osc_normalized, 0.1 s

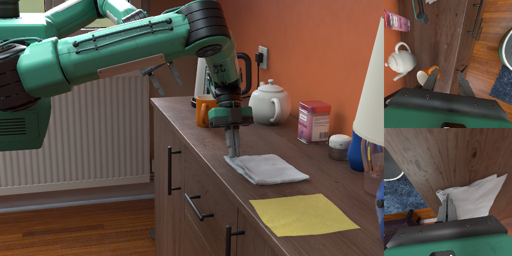R 614 -108 830, -1 -43 -90, 100 -2 -1, 2. L 503 164 958, 47 -2 -88, -88 3 -47, 50. Camera 137 -1395 1296, 26 92 -28, 96 -27 1

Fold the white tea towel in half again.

[-0.008, 0.001, 0.004, 0.000, -0.055, 0.000, 0.95, 0.000, 0.000, 0.000, 0.000, 0.000, 0.000, 0.09]
